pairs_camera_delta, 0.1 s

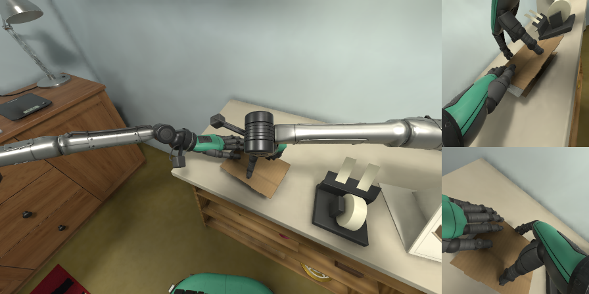R 112 42 483, 1 68 73, 56 -61 57, 96, tips 15 -12 123, 24 105 124, 6 107 125, -10 40 66, -22 40 59. L 2 57 552, 28 66 70, -91 42 -2, 33, tips 56 -104 74, 27 -145 95, 6 -157 95, -18 -147 92, -39 -120 88. Base. Camera 454, -1 -67 -74

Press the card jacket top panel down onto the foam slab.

R: position x=+0 y=+2 z=+2 rotation rx=-0.4 ry=-0.3 rz=+0.2 grip=-1 thumb thumb_x=+0 thumb_y=-1 thumb_z=+0 index index_x=+0 index_y=+0 index_z=+0 ring ring_x=+0 ring_y=+0 ring_z=-1 little little_x=+0 little_y=+0 little_z=-1 | L: position x=-3 y=-8 z=-6 rotation rx=-0.5 ry=-0.5 rz=+1.0 grip=-2 thumb thumb_x=+0 thumb_y=+0 thumb_z=+0 index index_x=-1 index_y=+2 index_z=+3 middle middle_x=+1 middle_y=+3 middle_z=+3 ring ring_x=+1 ring_y=+4 ring_z=+5 little little_x=-1 little_y=-2 little_z=-3 | base forward=+0 left=+0 turn_left=+0.0
